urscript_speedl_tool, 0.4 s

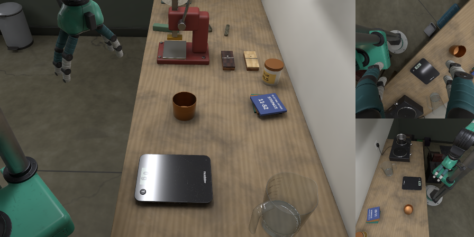R -210 439 655, 0 100 0, 72 0 69, 126, tips 18 -74 147, 18 74 147, -18 74 147, -18 -74 147. Camera 799, 0 69 72, 100 0 0

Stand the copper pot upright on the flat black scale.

speedl(in_tool([-0.001, 0.022, 0.019, -0.02, 0.02, 0.13]), a=5)
rq_move(47)
set_thumb([0.000, 0.024, 0.007])
set_index([0.000, -0.036, 0.009])
set_middle([0.000, -0.036, 0.009])
set_ring([0.000, 0.036, 0.009])
